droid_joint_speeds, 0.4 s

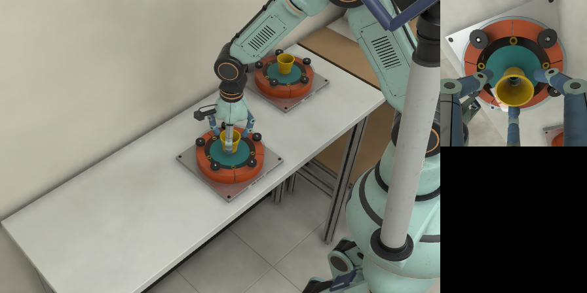R joints -18 22 116 -4 35 79, 400 138 932, 0 0 -100, 54 -84 0, 68, tips 0 -42 147, 36 21 147, -36 21 147. Torso joints 288. Base. Camera -186 945 1932, 42 -55 -72, -79 -61 1

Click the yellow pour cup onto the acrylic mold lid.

[0.00, 0.00, 0.01, 0.00, -0.01, 0.00, 0.68, 0.000, 0.030, 0.000, -0.025, -0.015, 0.000, 0.026, -0.015, 0.000, 0.000, 0.000, 0.000, 0.000]
